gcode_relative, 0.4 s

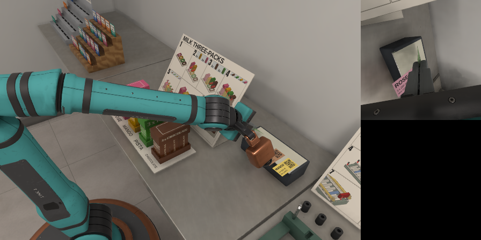R 621 -149 131, 79 2 -61, 61 2 79, 0. Base. Camera 80 -555 694, 42 64 -64, 84 -54 0

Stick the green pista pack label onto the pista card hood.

G91 G1 X0.7 Y0.0 Z9.5 A0.1 B0.2 C0.0 S3.7
